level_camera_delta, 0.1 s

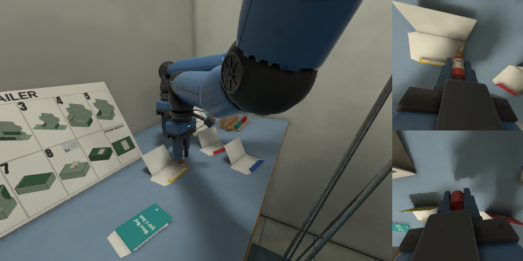R -109 250 650, -5 99 -9, 51 10 85, 26. L -53 278 513, -6 100 3, 52 0 85, 24. Base. Camera 321, -1 35 94, 100 2 0

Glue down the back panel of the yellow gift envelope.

R498501496500500500474 L499491486499500498476 B500500500
